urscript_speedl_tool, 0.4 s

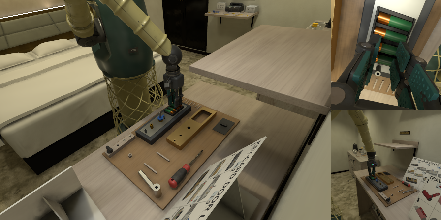R -1 531 760, 0 100 0, -76 0 65, 26. Base. Camera 620, -6 61 79, 100 9 0

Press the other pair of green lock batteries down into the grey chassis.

speedl(in_tool([-0.017, 0.002, 0.045, 0.00, 0.00, 0.00]), a=5)
rq_move(197)
set_base([0.000, 0.000, 0.000])
